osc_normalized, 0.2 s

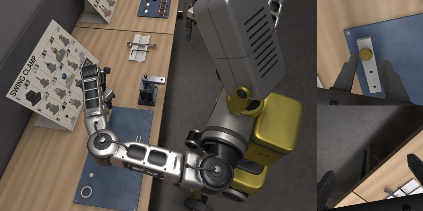R 309 -360 234, 0 0 -100, 25 97 0, 110. L 540 75 93, 0 0 -100, -99 11 0, 37. Base. Camera 108 393 898, 24 -44 -87, -90 -44 -2

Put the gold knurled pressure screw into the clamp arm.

[0.000, 0.000, 0.000, 0.000, 0.000, 0.000, -1.00, 0.026, 0.041, -0.108, 0.006, -0.007, 0.320, 0.33, 0.000, 0.000, 0.000]
